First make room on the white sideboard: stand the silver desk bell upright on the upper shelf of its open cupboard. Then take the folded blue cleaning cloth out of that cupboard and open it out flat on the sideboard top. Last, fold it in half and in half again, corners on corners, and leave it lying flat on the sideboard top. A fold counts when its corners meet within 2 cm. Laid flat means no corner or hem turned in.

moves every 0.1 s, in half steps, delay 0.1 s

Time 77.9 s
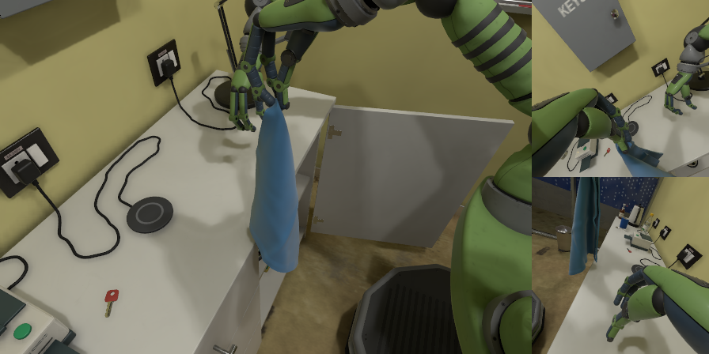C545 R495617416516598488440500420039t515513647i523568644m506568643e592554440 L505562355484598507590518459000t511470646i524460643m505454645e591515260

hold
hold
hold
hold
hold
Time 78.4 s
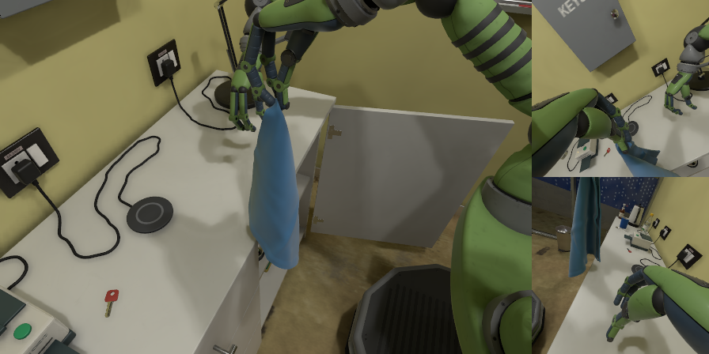C545 R495617416516598488440500420039t515513647i523568644m506568643e592554440 L505562355484598507590518459000t511470646i524460643m505454645e591515260

hold
hold
hold
hold
hold
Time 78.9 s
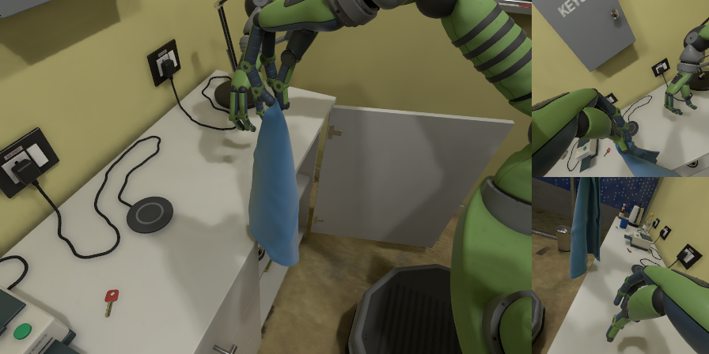C545 R495617416516598488440500420039t515513647i523568644m506568643e592554440 L505562355484598507590518459000t511470646i524460643m505454645e591515260

hold
hold
hold
hold
hold
R501498498498502499500
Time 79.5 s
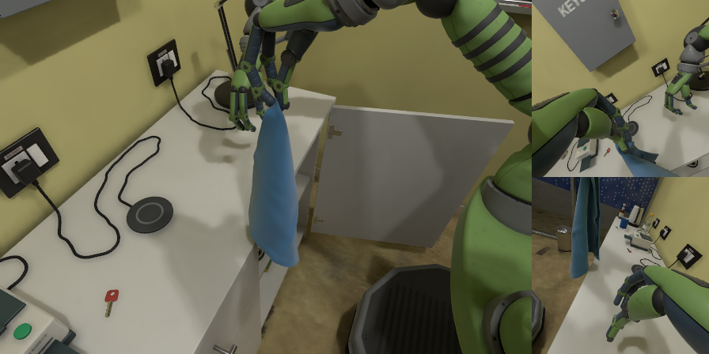C545 R495617416516598488440500420039t515513647i523568644m506568643e592554440 L505562355484598507590518459000t511470646i524460643m505454645e591515260

R501500488495508496500t500502500i500499500
R499502474492518494500t500507501i499496499m500498500
R499506459488528489500t500504500i500497500m500497500
R498506446485536486500t500507500i499496499
R498508436482540484500t500500499i500500501 L503498500
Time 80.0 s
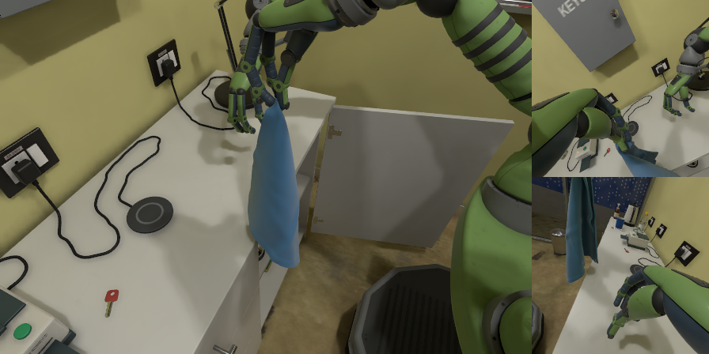C545 R495618413518597484436500423033t515517647i523565643m506567643e593553439 L505562355484598507590518459000t511470646i524460643m505454645e591515260

R498508433481542485500t500499500i500500501m500499500
R502508431479544484500t500507500i500496499m500497499
R508510430476542485500t500502500i500498500m500498500
R514512428474542485500t500502500i500499500
R520514427470540487500t500508500i500494499m500497500
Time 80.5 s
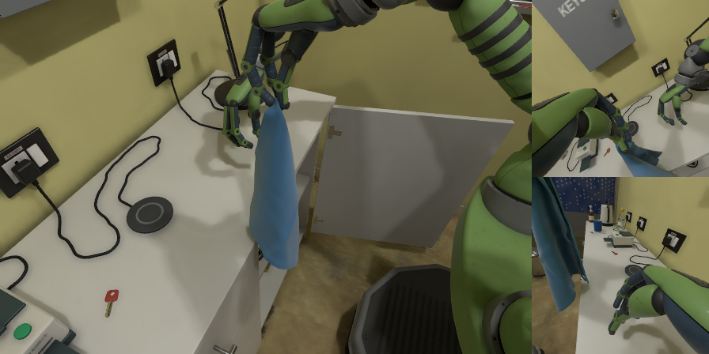C545 R495619398522591465416499446023t515523647i523561643m506563643e595549438 L505562355484598507590518459000t511470646i524460643m505454645e591515260

R524512425468538489500t500498500i500499500m500498500
R527514425467538487500
R530512425467536487500
R530514425468536489500t500498500
R524514425472530491500
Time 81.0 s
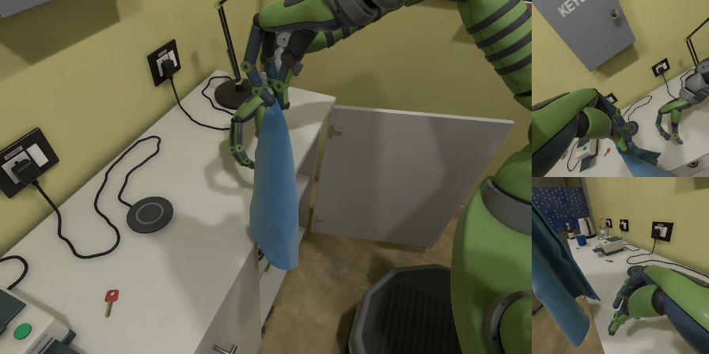C545 R499622382517580442405499470024t515521647i523561643m506561643e600546440 L505562355484598507590517459000t511470646i524460643m505454645e591515260

R517512428478524493500
R508510436485516496500
R502506444
R498504453
R493502460
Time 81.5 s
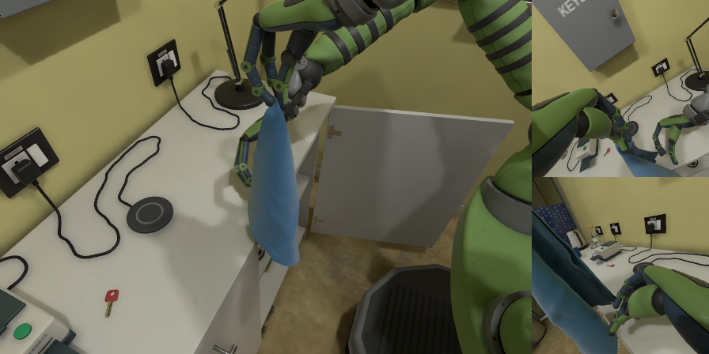C545 R501624368510570429401500485024t515521647i523561643m506561643e601546442 L505562355484598507590518459000t511470646i524460643m505454645e591515260

R487502470
R482502481
R476500489
R476498492
R482498497
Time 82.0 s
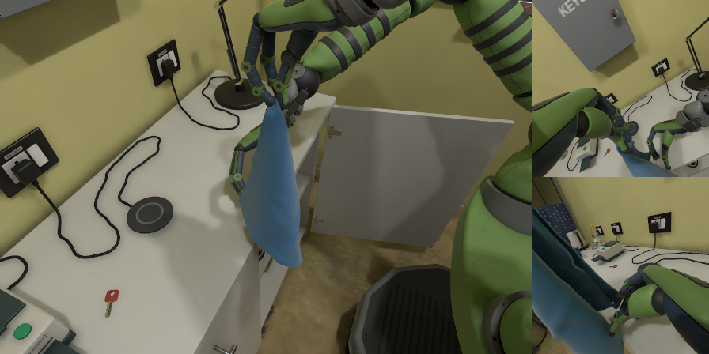C545 R499624363510569429401500486024t515521647i523561643m506561643e598547439 L505562355484598507590518459000t511470646i524460643m505454645e591515260

hold
hold
hold
hold
hold
